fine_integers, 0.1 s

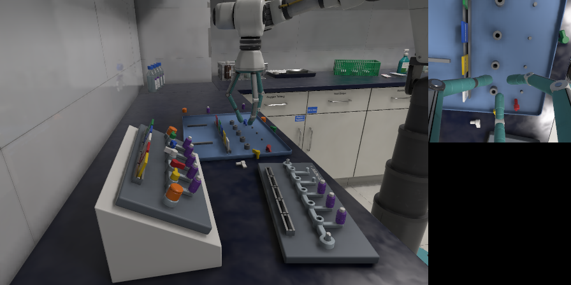R 415 -335 83, 1 0 -100, -59 81 0, 26, tips 0 -19 199, 17 10 199, -17 10 199. Base. Camera 947 233 326, -53 -75 -38, -81 58 -2
41543,-33484,8281,-9681,29819,-23,2610,0,-1939,19917,1664,999,19933,-1696,973,19919,0,0,0

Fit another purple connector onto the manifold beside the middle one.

38882,-42280,8641,-13155,28552,-4,2607,0,-1986,19927,1694,993,20017,-1707,972,19913,-2,13,-3
